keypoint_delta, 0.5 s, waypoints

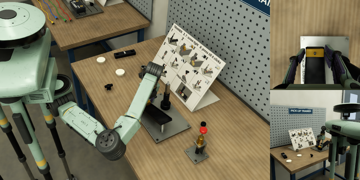R 55 968 943, -12 97 23, 88 0 48, 62. Base. Camera 1037, 0 69 73, 100 -1 0

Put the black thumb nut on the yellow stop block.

R513443491502501485494501498 B500500500
